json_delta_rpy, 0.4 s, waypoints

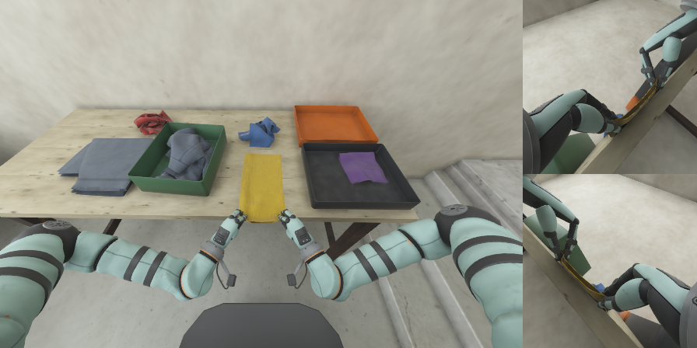R 411 -64 816, 73 36 -59, 53 26 81, 0, tips 13 31 106, 17 42 105, 4 42 107. L 409 57 816, 71 -38 -59, -52 28 -81, 0, tips 13 -33 106, 18 -44 106, 2 -42 106. Base. Head 0 40. Camera 167 0 1320, 64 0 -77, 0 -100 0

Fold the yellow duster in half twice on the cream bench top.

{"right": {"position": {"x": 18.6, "y": -0.4, "z": 27.8}, "rotation": {"roll": -2.6, "pitch": 5.4, "yaw": 0.4}, "thumb": {"thumb_x": 1.3, "thumb_y": 17.0, "thumb_z": -5.9}, "index": {"index_x": -1.0, "index_y": -9.0, "index_z": -3.3}, "middle": {"middle_x": -0.3, "middle_y": -6.0, "middle_z": -3.0}}, "left": {"position": {"x": 20.7, "y": -0.2, "z": 26.8}, "rotation": {"roll": 2.6, "pitch": 4.9, "yaw": -0.3}, "thumb": {"thumb_x": 1.1, "thumb_y": -17.8, "thumb_z": -5.8}, "index": {"index_x": -1.2, "index_y": 12.1, "index_z": -5.0}, "middle": {"middle_x": 1.0, "middle_y": 4.9, "middle_z": -2.6}}}
